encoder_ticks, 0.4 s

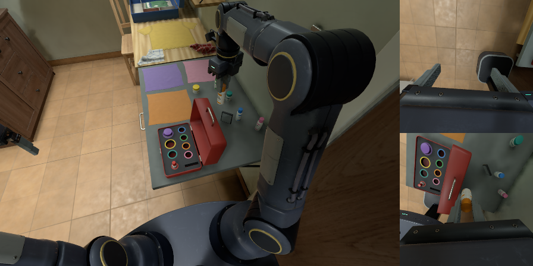R joints -38 29 -45 78 0 80 -28, 497 -226 1116, 0 0 -100, 43 -90 0, 21. L joints 20 15 -6 82 -17 75 -23, 419 460 1073, 0 0 -100, 0 -100 0, 110. Torso joints 530. Base. Head -15 55. Camera 42 -18 1533, 55 -15 -82, -26 -97 0
1616,2373,1535,2934,2045,2954,1725,21,2281,2213,1980,2982,1855,2902,1786,110,530,0,0,2048,1876,2674

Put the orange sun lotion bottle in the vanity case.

1543,2391,1504,2950,2072,2950,1958,0,2281,2213,1980,2982,1855,2902,1786,110,530,0,0,2048,1876,2674
